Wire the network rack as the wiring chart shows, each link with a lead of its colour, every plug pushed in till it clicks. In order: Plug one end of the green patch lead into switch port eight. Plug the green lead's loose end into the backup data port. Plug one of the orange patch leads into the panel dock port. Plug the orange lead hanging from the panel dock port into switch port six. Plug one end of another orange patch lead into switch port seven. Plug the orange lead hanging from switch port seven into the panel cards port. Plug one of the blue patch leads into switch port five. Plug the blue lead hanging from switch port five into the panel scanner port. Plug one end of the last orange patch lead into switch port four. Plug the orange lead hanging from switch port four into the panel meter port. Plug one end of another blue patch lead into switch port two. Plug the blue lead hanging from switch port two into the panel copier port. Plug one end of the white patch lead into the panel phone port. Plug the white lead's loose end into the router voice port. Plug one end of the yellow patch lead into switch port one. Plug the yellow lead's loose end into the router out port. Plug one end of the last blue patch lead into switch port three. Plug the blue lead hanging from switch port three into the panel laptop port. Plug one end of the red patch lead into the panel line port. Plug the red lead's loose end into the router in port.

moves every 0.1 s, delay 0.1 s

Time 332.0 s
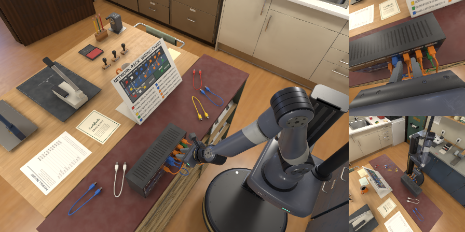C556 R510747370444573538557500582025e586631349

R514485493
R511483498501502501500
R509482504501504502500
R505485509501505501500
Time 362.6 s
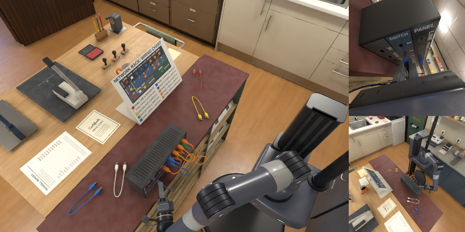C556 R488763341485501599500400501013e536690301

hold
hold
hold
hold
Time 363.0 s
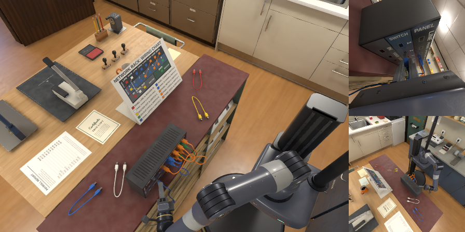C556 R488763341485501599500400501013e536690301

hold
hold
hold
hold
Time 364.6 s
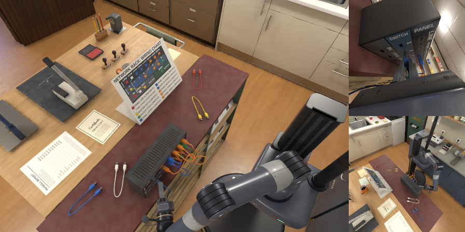C556 R488763341485501599500400501013e536690301

hold
hold
hold
hold
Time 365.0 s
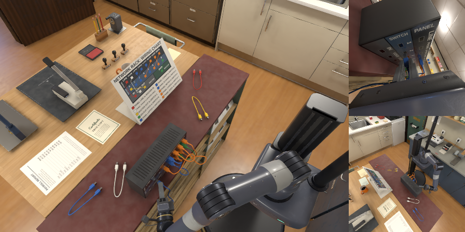C556 R488763341485501599500400501013e536690301

hold
hold
hold
hold
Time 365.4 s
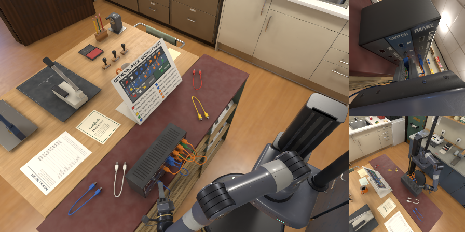C556 R488763341485501599500400501013e536690301

hold
hold
hold
hold
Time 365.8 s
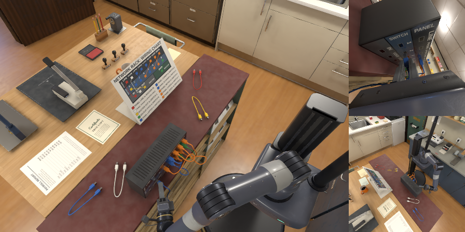C556 R488763341485501599500400501013e536690301

hold
hold
hold
hold
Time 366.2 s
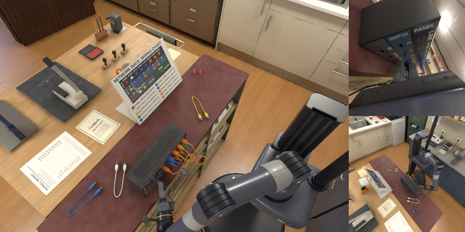C556 R488763341485501599500400501013e536690301

hold
hold
hold
hold
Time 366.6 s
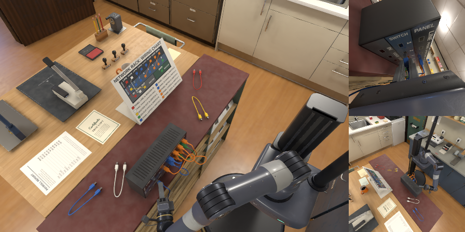C556 R488763341485501599500400501013e536690301

hold
R500499500
R500498499
R500498499501499500500
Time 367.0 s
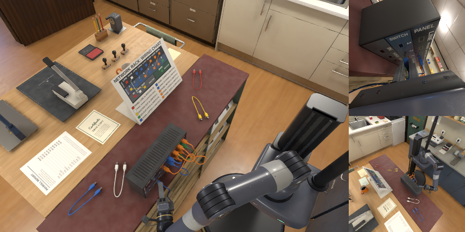C556 R488763341485501599500400501013e536690301

hold
R501499499500499500500
R501498499
R500498499
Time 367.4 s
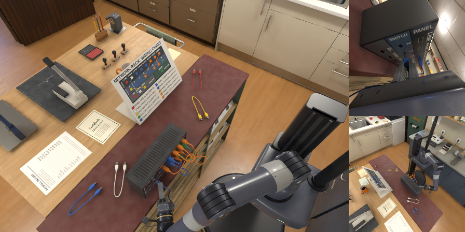C556 R487763340483500599500400500013e536690301

hold
hold
hold
R499500501
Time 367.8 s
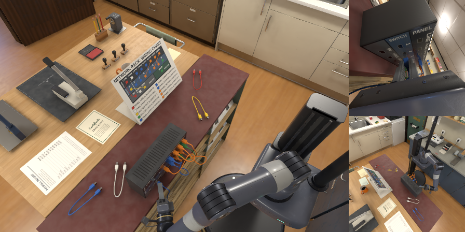C556 R487762340483500599500400500013e536690301

R498500502
R498499502
hold
R500499502
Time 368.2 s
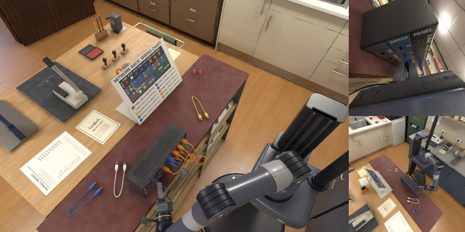C556 R486762340483500599500400500013e536690301

hold
R499499502
R499499502
R498499502
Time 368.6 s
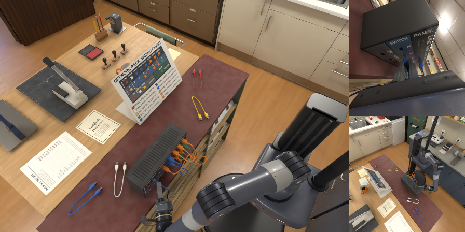C556 R486763340483500599500400500013e536690301

R498500503
R498499503
R498499502
R498499502
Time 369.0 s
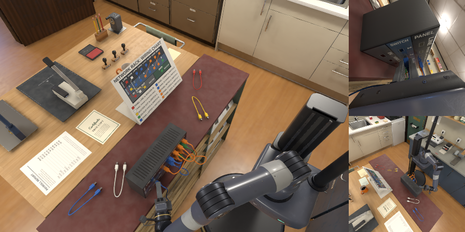C556 R485763341483500599500400500013e535691302

R498499502
R497499503
R497499504
R496499504
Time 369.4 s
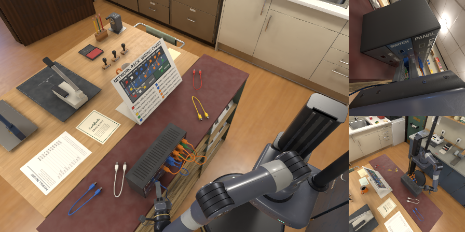C556 R485763341484500599500400500013e535691302

R496499504
R496499504
R497499504
R497499504
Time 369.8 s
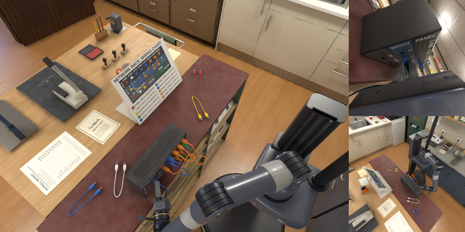C556 R484763342484500599500400500013e535691302

R497499504
hold
hold
R498499503
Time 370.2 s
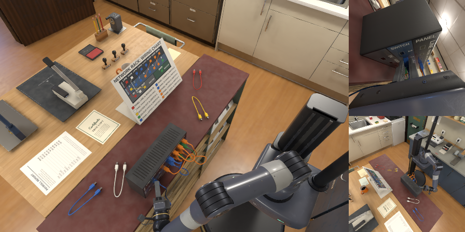C556 R484763342484500599500400500013e535691303

R500499502
R501499501
R502499501
hold
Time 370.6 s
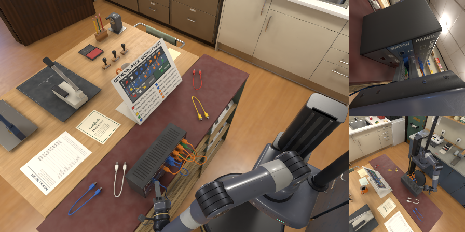C556 R484763342483500599500400500013e535691303

R502499501
hold
hold
hold
R502499501500500500514
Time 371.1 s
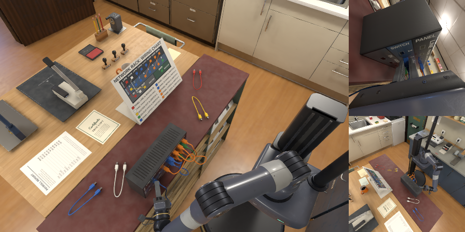C556 R484763342483500599500400500013e535691302

hold
hold
hold
hold
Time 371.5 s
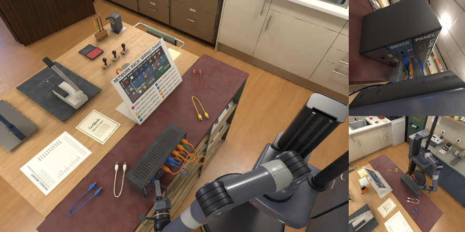C556 R484762342483500598500400500027e535690302

hold
R502499499
R502499497
R502499494
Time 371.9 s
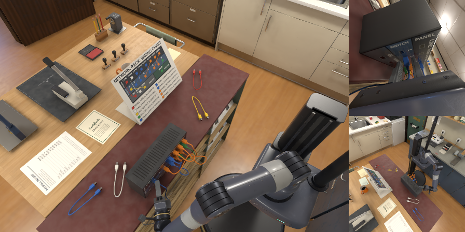C556 R484762342483500599500400500027e535690302

R502499492
R504499489
R506499486
R509499483
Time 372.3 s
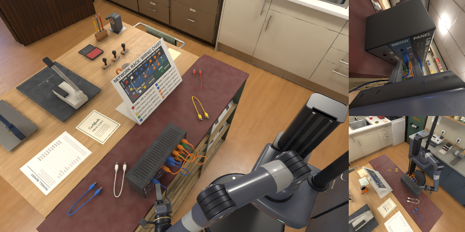C556 R485762337483500599500400500027e536691300

R512500483500499499504
R515500484501497495500
R516501486501495492500
R516502487501493489500
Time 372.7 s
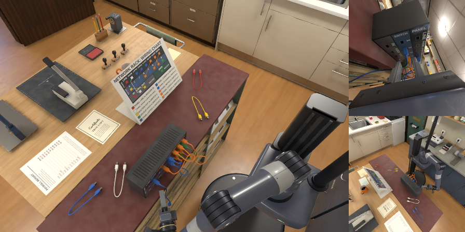C556 R490762330480500598495400499031e539690295

R516504489502492487500
R516505489502491486500
R515505488502491485500
R515505488502491486500
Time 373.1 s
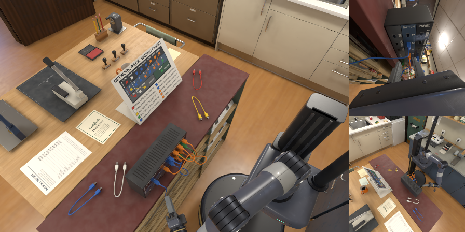C556 R497764324467503595476403494031e544686289

R516506489502491486504
R514508489502491486500
R511511490503491486500
R509516493503492486500
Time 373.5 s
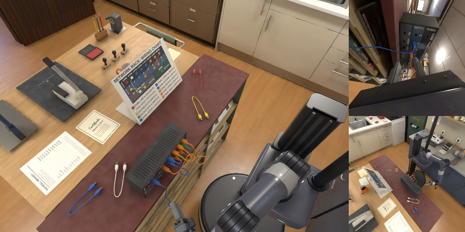C556 R503768319456508589457411486035e549683284

R507521496502493485500
R506523499502494485500
R505525500502494486504
R504526499501494486500
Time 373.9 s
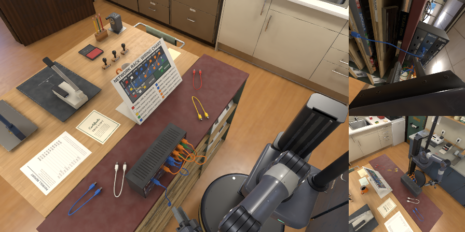C556 R506777317449514585441423477035e551686281

R503527499501494486500
R503526499501494486500
R504525500502494486500
R505525500502494486500
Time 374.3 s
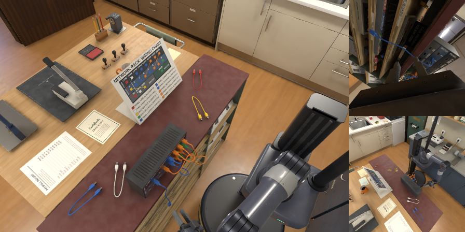C556 R507789317445524580428437470039e550691279

R505525500501495487500
R504524500500495488500
R503522500501495490500
R503516500501496493500
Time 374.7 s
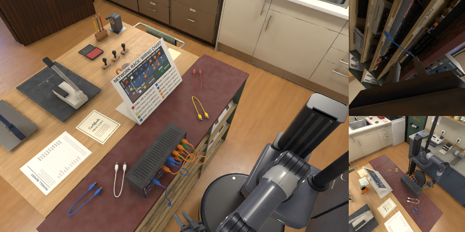C556 R509799316444532577421453462039e549696278

R502510500500498495500
R501504501
hold
hold
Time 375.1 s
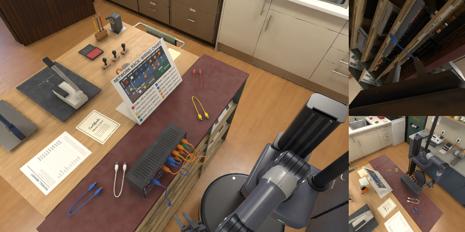C556 R510803316444535575419458460039e549699278

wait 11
R500502503499499499500
R499505505499498497500
R497509508498498493500
R495512510497497490503
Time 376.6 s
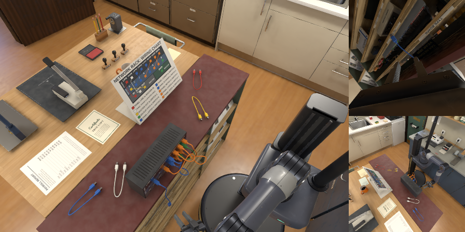C556 R509804317444537574419459459039e548699279

R494515512496495489500
R494518512495494488493
R494519512495495487500
R494520513495495487494
